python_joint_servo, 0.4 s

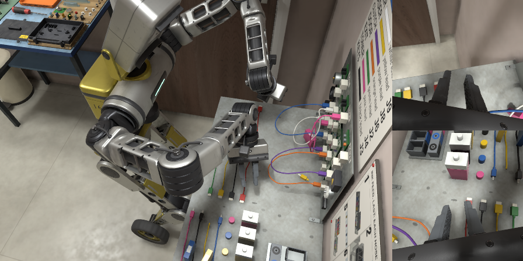R joints 115 21 -115 107 -91 98 -34, 438 -157 79, 24 -52 -82, -91 -41 0, 24. L joints 120 24 -121 106 -87 96 -34, 441 191 92, 18 54 -82, 95 -31 1, 25. Torso joints 330. Base. Camera 491 -594 939, -25 54 -81, 94 32 -8
right.servo_j([2.003, 0.358, -2.006, 1.866, -1.595, 1.713, -0.591])
right.gripper.move(0.024)
left.servo_j([2.101, 0.412, -2.103, 1.856, -1.521, 1.673, -0.600])
left.gripper.move(0.025)
torso.move(0.330)
base.move(0.000, 0.000, 0.000)

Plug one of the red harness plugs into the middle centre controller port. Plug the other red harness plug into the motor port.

right.servo_j([1.944, 0.343, -2.024, 1.748, -1.479, 1.780, -0.362])
left.servo_j([2.032, 0.323, -2.110, 1.801, -1.359, 1.720, -0.253])
